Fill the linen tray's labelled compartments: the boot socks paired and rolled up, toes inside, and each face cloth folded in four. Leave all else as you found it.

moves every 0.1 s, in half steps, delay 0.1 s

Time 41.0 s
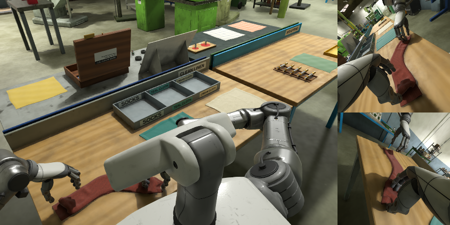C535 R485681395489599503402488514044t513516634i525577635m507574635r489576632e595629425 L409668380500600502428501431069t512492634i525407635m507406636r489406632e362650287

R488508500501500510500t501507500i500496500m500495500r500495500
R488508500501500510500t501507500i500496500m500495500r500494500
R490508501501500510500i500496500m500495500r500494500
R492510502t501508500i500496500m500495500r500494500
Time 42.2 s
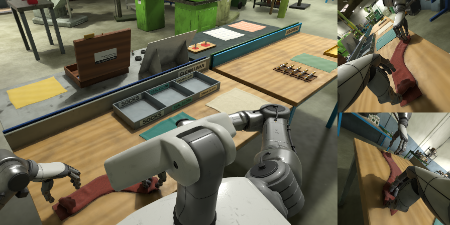C535 R481681396483598503402482513017t514524635i525561635m507555636r489554632e595631425 L409668380500600502428501431069t512492634i525407635m507406636r489406632e362650287

Rt502509500i500495500 L501498498
Rt501507500i500495499m500499500
R501504498501502503500t501507500i500495499
Rt501509500i500496499
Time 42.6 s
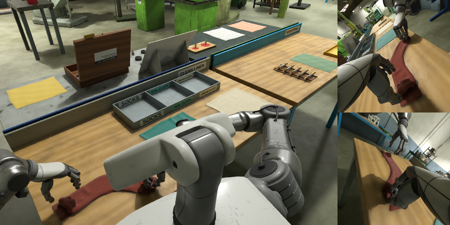C535 R481681396482598503403482513004t516533635i525555636m507552636r489552632e595631424 L409668380500600502428501431069t512492634i525407635m507406636r489406632e362650287

Rt501509499
R498506499t502510499
Rt501510497m499497498
Rt502514496i498495498m499496498
Rt502518494i497492497m499494497
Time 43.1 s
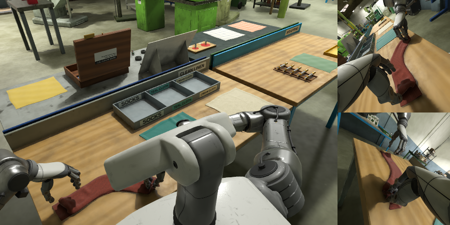C535 R481681396481598504403481514001t516536636i526554636m506553636r489552632e595632424 L409668380500600502428501431069t512492634i525407635m507406636r489406632e362650287

Rt502517495
Rt502517495
Rt502517495
Rt502517495
R501504498500500500500t502519494i498491497
R503500499499500497500t502520494
R503498499t502520494
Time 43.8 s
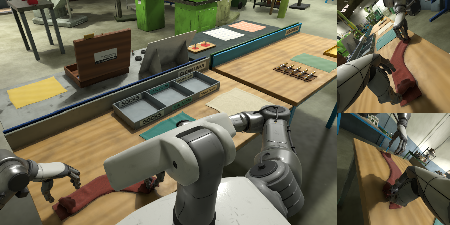C535 R481681396481598504403481514000t516537635i525553635m506553636r489552632e595632424 L409668380500600502428501431069t512492634i525407635m507406636r489406632e362650287

R503494499500500496500t502520494
R504494498t502520494
Rt502520494
Rt502520494
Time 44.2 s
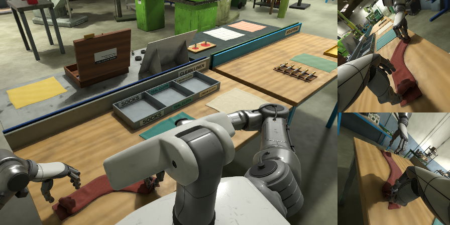C535 R481681396484599504402484514000t516537636i525553635m506553636r489552632e594631425 L409668380500600502428501431069t512492634i525407635m507406636r489406632e361650287

Rt502520494i498491497
Rt502520493
Rt502520493
Rt502520493
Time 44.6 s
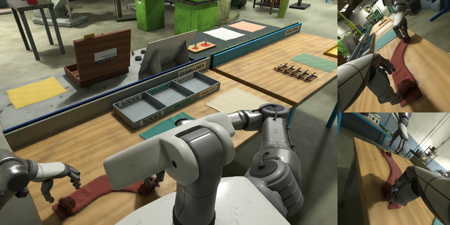C535 R482681396484599504402484514000t516538635i526553635m506553637r489552632e594631425 L409668380500600502428501431069t512492634i525407635m507406636r489406632e362650287

Rt502519493
Rt502519493
Rt502519493
Rt502520494
Rt502520494
R500496500499500497500t502520494
R497490501498500492500t502519493
R496482500498500487500t502519493
R494476499499500483500t502519493
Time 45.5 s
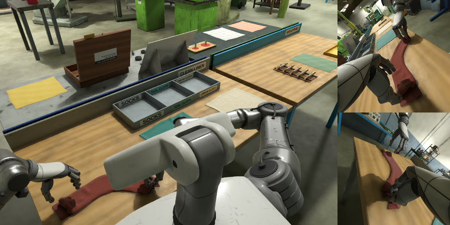C535 R481680396488599503402487514000t516538635i526553636m506553637r489552632e592630426 L409668380500600502428501431069t512492634i525407635m507406636r489406632e362650287

R491474499498500480500t502519493
R489472498498500480500t502519494
R489470498498500480500t502519494
R491470499498500480500t502519494
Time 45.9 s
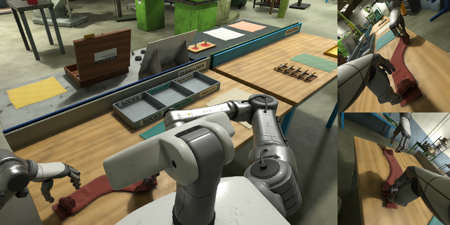C535 R480674396501600501401501514000t516538635i526553635m506553636r489552632e584624430 L409668380500600502428501431069t512492634i525407635m507406636r489406632e361650287

R492474502498500480500t502519494
R493478500499500483500t502519493
R496484500498500487500t502519493
Rt502519494
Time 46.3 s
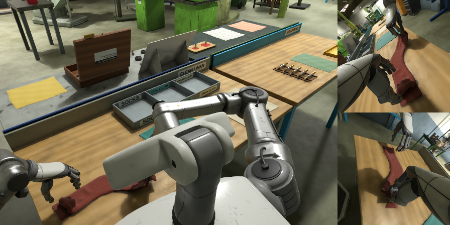C535 R478669396514599500402514514000t516538635i526553635m506553636r489552632e574617432 L409668380500600502428501431069t512492634i525407635m507406636r489406632e362650287

R501496498t502519494
Rt502519494
Rt502519494
Rt502519494
R500498500501500498500t502519494
R497496501500500493500t502519493
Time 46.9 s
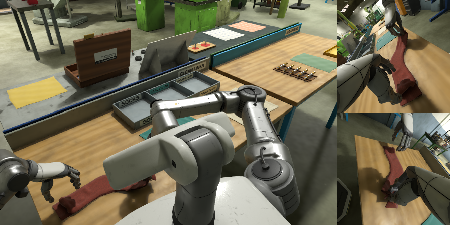C535 R478669396516599499402515514000t516538635i526553635m506553636r489552632e572616433 L409668380500600502428501431069t512492634i525407635m507406636r489406632e361650287

R491496499498500487500t502519493
R487496499499500486500t502519493
R485496502499500483500t502519494
R483496501498500480500t502519494
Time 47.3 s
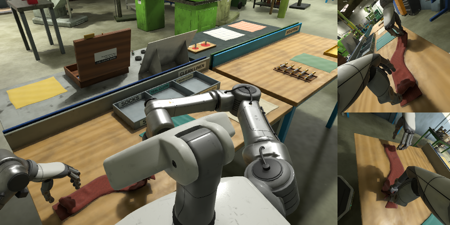C535 R476668396523597499404523514000t516538635i526553635m506553636r489552632e567615433 L409668380500600502428501431069t512492634i525407635m507406636r489406632e361650287

R480496502496500479500t502519494
R480498502497500477500t502519494
R479500504498500476500t502519494
R476500502498500476500t502519494
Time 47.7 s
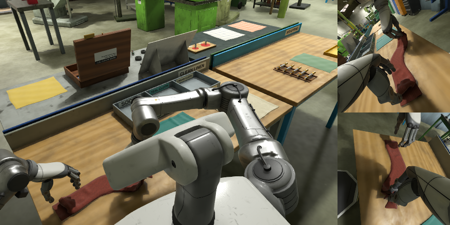C535 R472668397537593496408537513000t516538635i526553635m506553636r489552632e555613434 L409668380500600502428501431069t512492634i525407635m507406636r489406632e361650287

R476502502498500476500t502519494
R477504503498500476500t502519494
R480510502497500477500t502519493
R481514500499500478500t502519493
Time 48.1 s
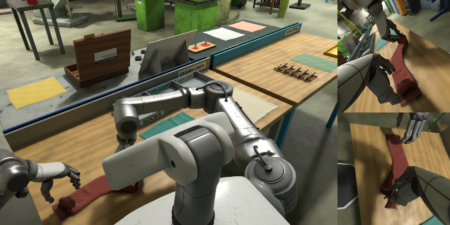C535 R467668398553584494417554513000t516538635i526553635m506553636r489552632e542611433 L408668380500600502428501431069t512492634i525407635m507406636r489406632e361650287

R484518500498500480500t502519493
R484518500500498481500t502519494
R487516499499498483500t502519494
R489514498499500486500t502519494
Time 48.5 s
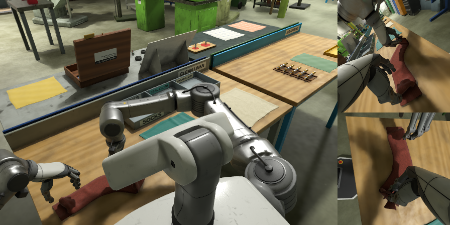C535 R464671398566575493426566511000t516538635i526553635m506553636r489552632e531612430 L409668380500600502428501431069t512492634i525407635m507406636r489406632e361650287

R494512499499500490500t502519494
Rt502519494
Rt502519494
Rt502519494
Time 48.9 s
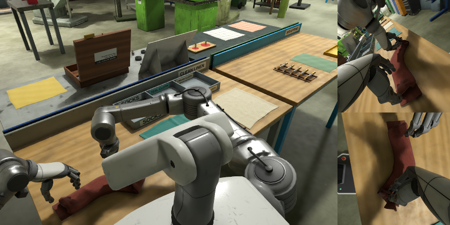C535 R462674398572569493431572510000t516538635i526553635m506553636r489552632e525613428 L408668380500600502428501431069t512492634i525407635m507406636r489406632e362650287

Rt502519494
Rt502519494
Rt502519493
R503498499t502519493
Rt502519493
Rt502519494
R500500500t502519494
R496504500t502519494
